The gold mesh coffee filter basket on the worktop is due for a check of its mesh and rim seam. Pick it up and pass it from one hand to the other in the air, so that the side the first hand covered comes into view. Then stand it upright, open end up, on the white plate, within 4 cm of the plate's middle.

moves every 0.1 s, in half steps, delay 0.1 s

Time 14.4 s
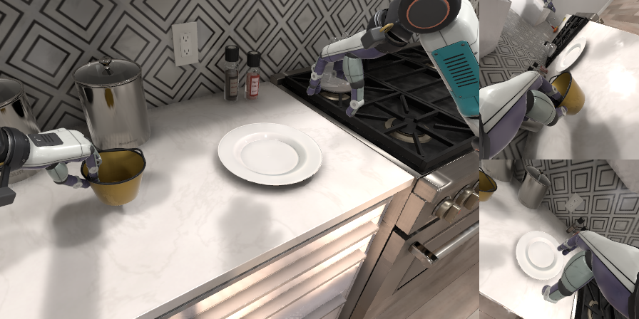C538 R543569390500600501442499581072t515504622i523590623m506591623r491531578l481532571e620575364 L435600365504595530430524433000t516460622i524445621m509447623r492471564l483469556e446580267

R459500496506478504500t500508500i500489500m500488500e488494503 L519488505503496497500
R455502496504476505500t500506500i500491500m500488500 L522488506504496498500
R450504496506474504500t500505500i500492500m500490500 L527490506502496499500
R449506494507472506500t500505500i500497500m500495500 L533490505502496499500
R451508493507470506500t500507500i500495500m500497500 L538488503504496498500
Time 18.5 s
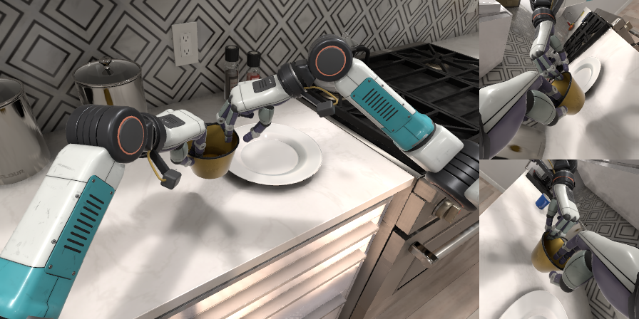C538 R503591387475596515404477484024t514528621i523567623m506567622r491531578l482533571e603590361 L481593374504592539443534425000t516460622i524445621m509447623r492471564l483469556e449588266

R498510501
R497508499501500502500
R497508499
R497508499
hold
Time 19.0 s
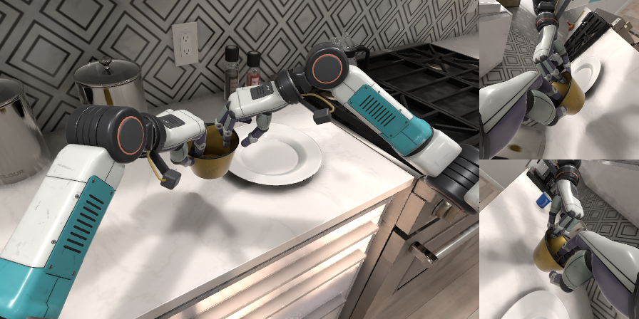C538 R502593387474595515404477484024t514528621i523567623m506567622r491531578l482533571e603591361 L481593374504592539443534425000t516460622i524445621m509447623r492471564l483469556e449588266

hold
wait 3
R502498499
hold
hold
hold
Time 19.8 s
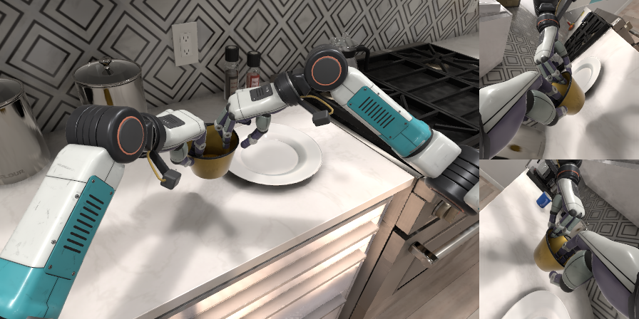C538 R502594388474595515404477484024t514528621i523567623m506567622r491531578l482533571e603592361 L481593374504592539443534425000t516460622i524445621m509447623r492471564l483469556e449588266

Rt501503500i500497500m500498500
Rt501504500i500496500m500496500
R500498500i500495500
Rt500503500i500495499m500496500
R499498498t500503500i500495499m500496500
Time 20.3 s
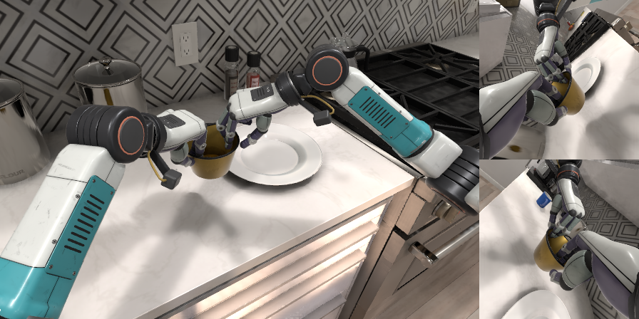C538 R502594387474595515404477484015t515532621i523562623m506563622r491531578l482533571e603592360 L481593374504592539443534425000t516460622i524445621m509447623r492471564l483469556e449588266

Rm500496500
Rt500503500i500499500m500496500
Rt500503500m500496500
Rt500503500m500496500 L504498498
Rt500503500i500498499m500501500
